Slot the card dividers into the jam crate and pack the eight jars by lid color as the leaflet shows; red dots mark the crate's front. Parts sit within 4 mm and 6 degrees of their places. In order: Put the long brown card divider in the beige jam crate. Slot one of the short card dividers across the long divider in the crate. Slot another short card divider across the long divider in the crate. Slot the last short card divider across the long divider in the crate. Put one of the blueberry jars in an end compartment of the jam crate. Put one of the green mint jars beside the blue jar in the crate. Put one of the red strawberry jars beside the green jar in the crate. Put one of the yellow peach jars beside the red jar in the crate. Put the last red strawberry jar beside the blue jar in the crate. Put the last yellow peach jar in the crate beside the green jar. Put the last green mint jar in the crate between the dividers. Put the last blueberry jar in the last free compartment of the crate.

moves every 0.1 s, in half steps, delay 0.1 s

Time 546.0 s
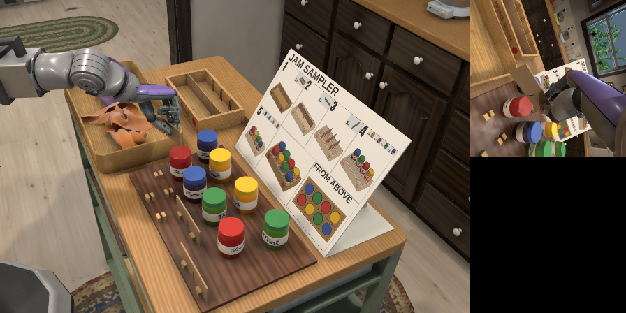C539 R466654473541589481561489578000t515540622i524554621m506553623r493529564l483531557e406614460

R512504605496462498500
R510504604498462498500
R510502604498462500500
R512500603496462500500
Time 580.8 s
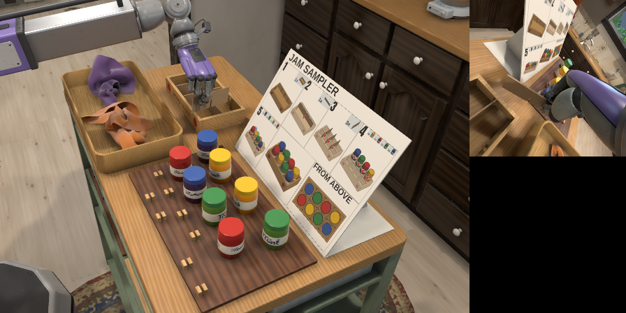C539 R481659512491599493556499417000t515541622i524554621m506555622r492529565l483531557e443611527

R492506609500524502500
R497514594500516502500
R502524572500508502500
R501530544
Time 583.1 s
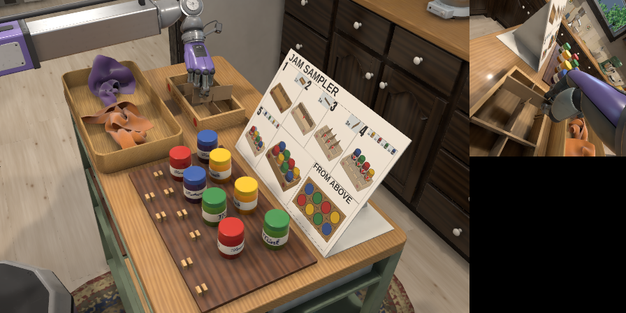C539 R480670532492599493539496408000t515541622i524554621m506555622r492529565l483531557e448622549

hold
hold
hold
R498500498502502500500
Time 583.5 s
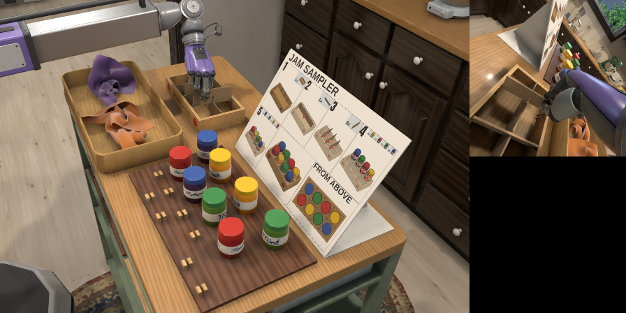C539 R480671533491599493539497408000t515541622i524553621m506555623r492529565l483531557e448622549

R496500498502504498500
R496502498502502494500t503512495m500493497
R494504498503500492500
R494506496505500492500
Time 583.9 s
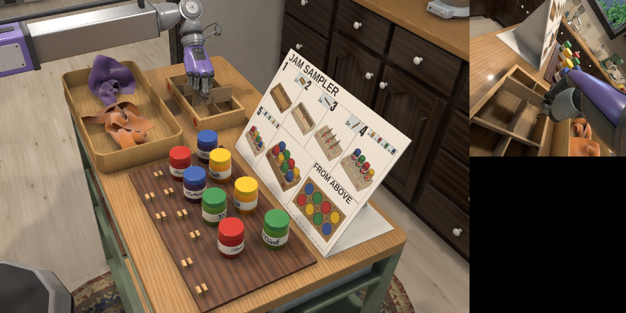C539 R480672533495600494537497407000t515541622i524553621m507555622r492529565l483531557e446623548

R494508494505500492500
R496508494505500492500
R496510496504500494500
R496508496502500496500
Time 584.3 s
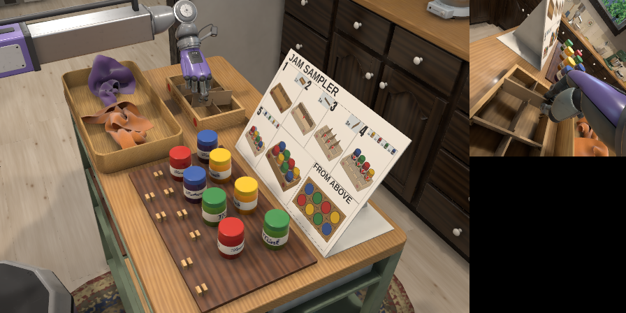C539 R480674532500600498537498407000t516540622i524553621m507554622r492529565l483531557e443624546

hold
hold
R498500498
R498498498
R498486498
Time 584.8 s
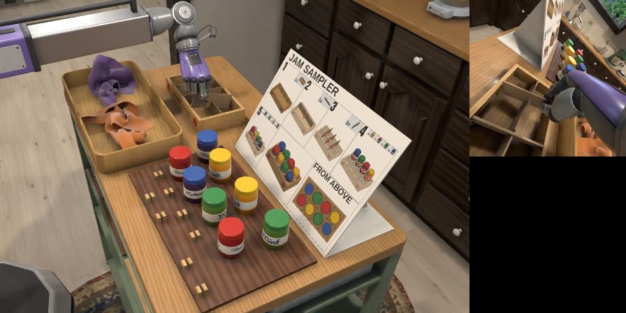C539 R480674532501600498537498407000t516540622i524553621m507554622r492529565l483531557e443625546

R498472496502500498500
R496462496503500492500
R496464496505500486500
R496474496507498481500
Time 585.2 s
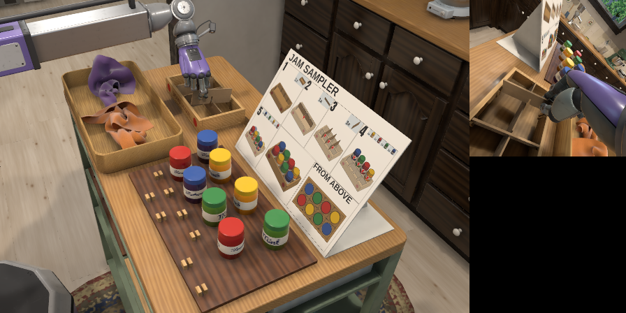C539 R479668532506600500537498407000t516540622i524553621m507555622r492529565l483531557e440620545

R498486494509498481500
R498494494505500488500
hold
hold
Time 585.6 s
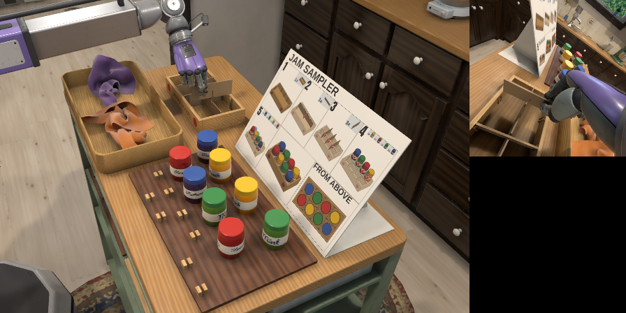C539 R479666531515599503537498407000t516540622i524553621m507555622r492529565l483531557e436619542

hold
hold
R500504504499498508500
R503508510497498516500
R503512508
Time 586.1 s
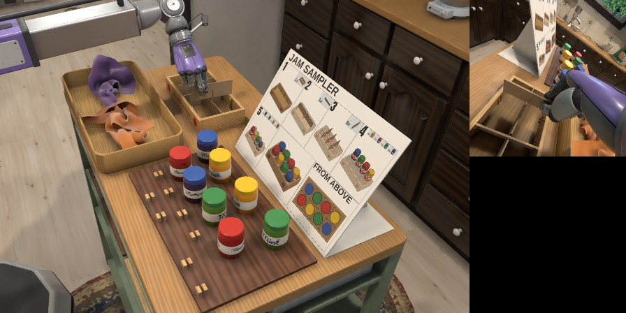C539 R479667532511599503538498408000t516540622i524553621m507555622r492529565l483531557e438620544

R500514502
R498514498500498502500
R498512498
R500510498500500500500
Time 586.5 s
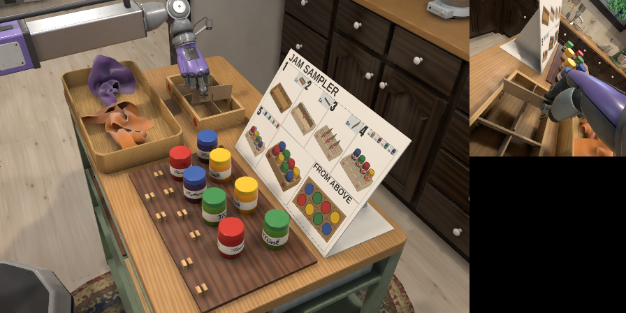C539 R480671533507600502539499408000t516540622i524553621m507555622r492529565l483531557e440622544

R500510498
Rt501512495i499495498
hold
hold
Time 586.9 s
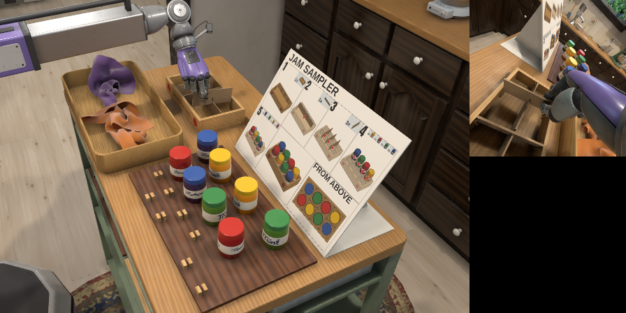C539 R480672533507600502539499408000t515540622i524553621m507555622r492529565l483531557e440623544

R500498500
R500500502
R500500502502502498500
R500502500
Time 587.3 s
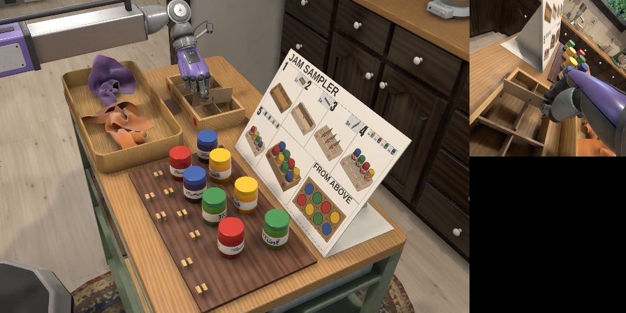C539 R480672533507600502539499408000t515540622i524553621m507554622r492529565l483531557e440624545

R498504498504500494500
R498506498505500492500
R496506496505500492500
R496508496505500492500
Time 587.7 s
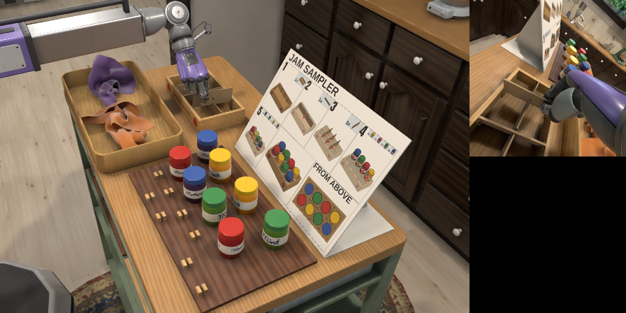C539 R480674533512599505538500407000t515540622i524553621m507554622r492529565l483531557e437625543

R496508496503500492500
R494506496503500492500
R496504498
hold
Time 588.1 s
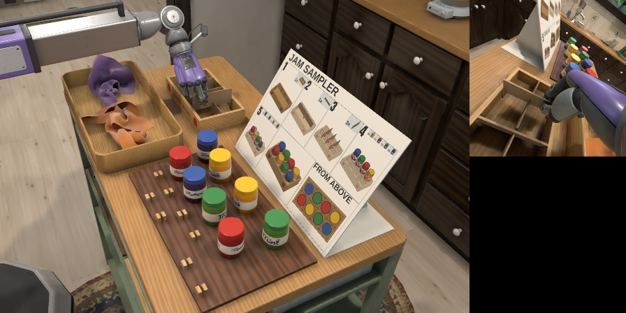C539 R479675533517598507538500407000t515540622i524553621m507555622r492529565l483531557e434627542

hold
hold
R500504496504500502500
R500510496508500501500
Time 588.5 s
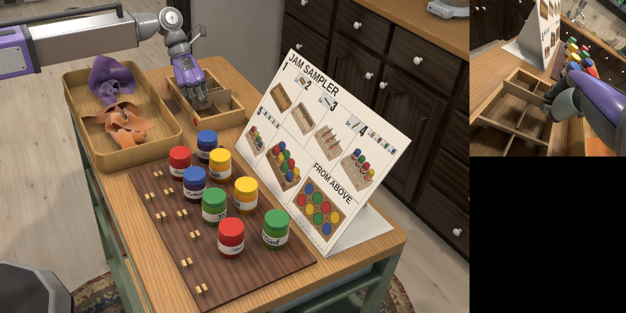C539 R479676533517598509538502408000t515540622i524553621m507555622r492529565l483531557e434627541

R500518496
R498522496
R500524496
R500520498
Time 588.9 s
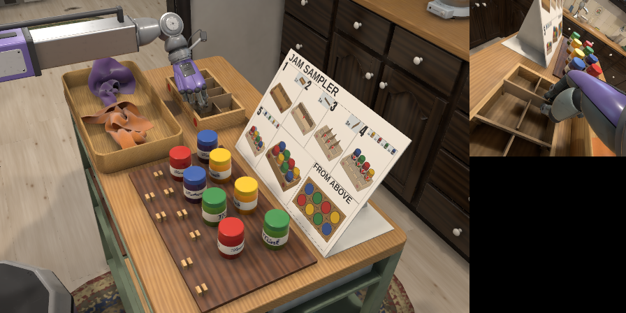C539 R479681532517598511538504408000t515540622i524553621m507555622r492529565l483531557e435631540

R500514500
R500508500
hold
hold
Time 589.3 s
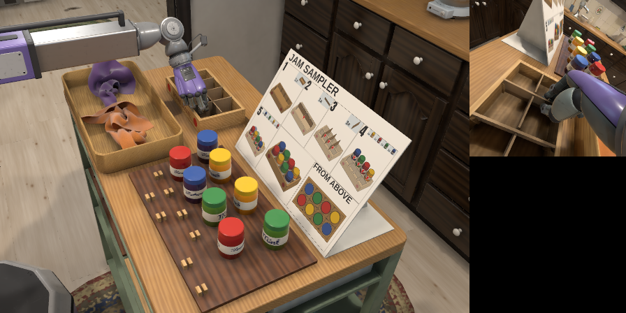C539 R479683533517598511538504408000t515540622i524553621m507554622r492529565l483531557e435632540

R498500500t501506498i499498499m499497498r500500499
Rt500501500i500501500m500501500r500500499l500500499
R498498498t500499500r499500500l499500500
Rr499500500l500500501
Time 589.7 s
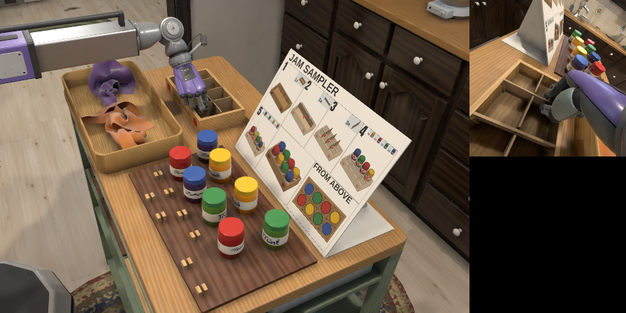C539 R479683533517598511538504408001t515539622i524554621m507556623r492528565l482531556e435632540

Rt500499500i500501500m500501500r500500501l500500501
Rt500499500r501500500l501500500
Rt500495499i500505501m500505500l501500501
Rt500499500i500503501m500501500r500500503l501499504
R500478498t500496500i500505501m500504500r499501505l500500504
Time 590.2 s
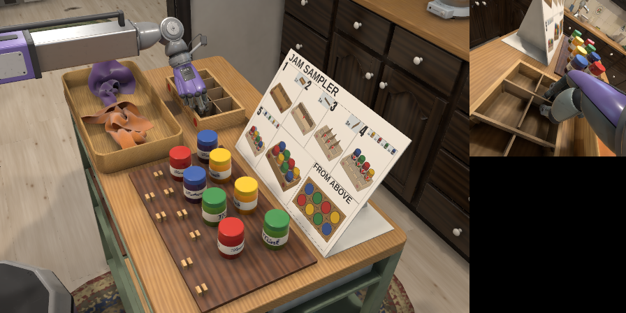C539 R479683533517598511538504408007t515536622i524557622m507559623r493529565l483531557e435632540

R500452494t500494500i500506501m500506500r499501505l499501509
R501434484500500502500t500491500i500509501m500510500l500501506
R502430470498500504500t500489500i500511500m500511500r500501503l500500506
R506436447496502506500t500489500i500511500m499511500r500501503l500500505
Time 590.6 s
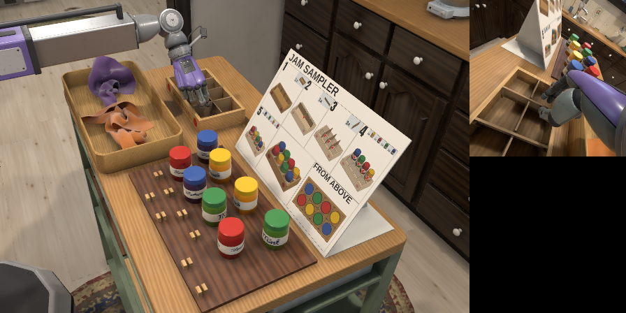C539 R479673531516598511538504408022t515529622i524565623m507566623r492530572l482531564e435622537

R509448429495502508500t500488500i500511500m499511500r500501503
R509462415493502511500t500488500i500511500m500511500r500501503
R508476403493502511500t500488500i500511500m500511500r500501503l500501502
R512484393491502511500t500490500i500510500m500510500
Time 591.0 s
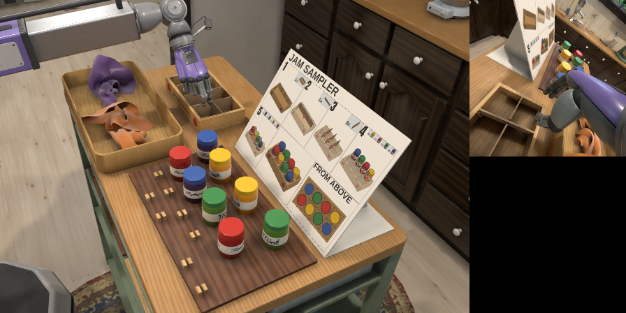C539 R481663516510599507537503407050t515515622i524579623m506580623r492531576l482531568e440615525

R511492387491504513500m500506500l500501502
R512502395493504511500
R511510407495502508500
R509516429
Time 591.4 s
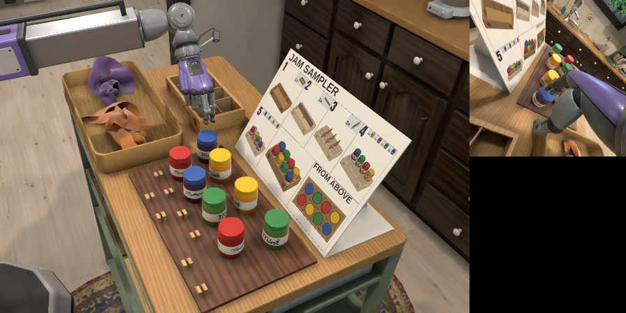C539 R484663494502600502535501406066t515507622i524588623m506588623r492532578l482532570e446615509

R506516451496500502500
R504510474498500500500
R501504490
hold
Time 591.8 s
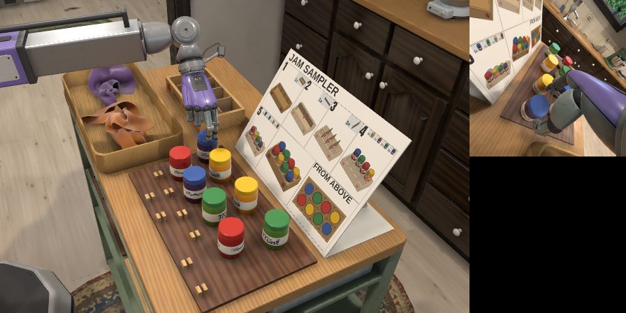C539 R485666484500600500535500406066t515507622i524588623m506588623r492532578l482532570e447617503

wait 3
R498498500
hold
R498498500
hold
R498498500
hold
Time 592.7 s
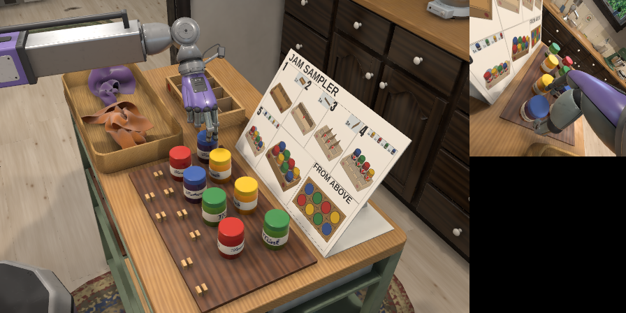C539 R485666485500600500535500406066t515507622i524588623m506588623r492532578l482532570e447618504

R498504500t500503500i500497500m500497500
R500518498t500507500i500494500m500494500
R500528498t500510500i500491500m500491500
R502528496t500510500i500490500m500489500
R500518496t500507500i500489500m500489500
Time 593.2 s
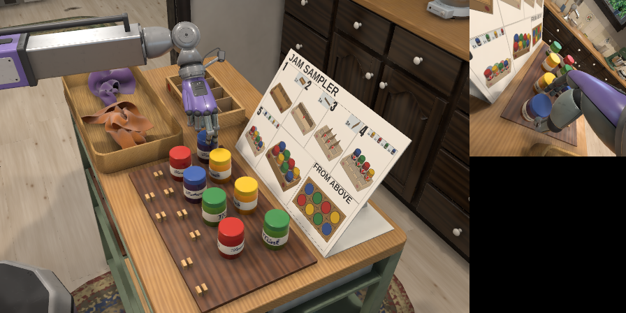C539 R485670485500600500535500406051t515515622i524580623m506581623r492532578l482532570e447622504

R500508498t500498500i500495500m500495500
Rt501503499i499499500m500499499r500499499l501500499
Rt501513497i499497499m500496498r500499496l501500497
Rt502520496i499493499m500493498l502499496
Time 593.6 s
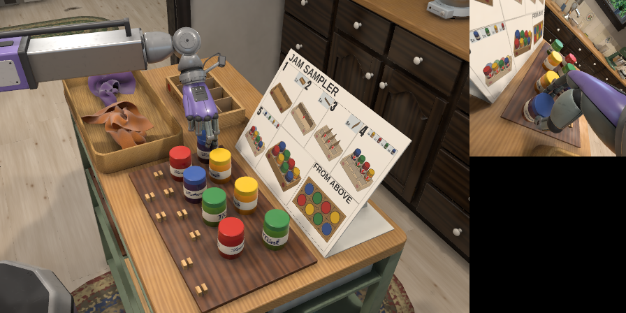C539 R485672484500600500535500406048t515514622i524577623m506577623r492531578l482532570e448623503

Ri499492499m500492498r500499496l502499496
Rt502521496i499487499m500487498r500499496l502500496
Rr500499496l501499496
Rr500499496l501499496
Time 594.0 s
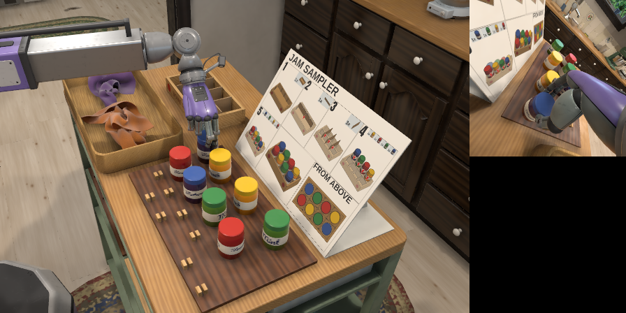C539 R485672484500600500535500406045t515516622i524576623m506576623r492530573l483531564e448623503

R498492498t502522495r500499496l501499496
R498472498r500499496
R498448498r500499496l500500498
R500428498500498500500r500499496l500501498
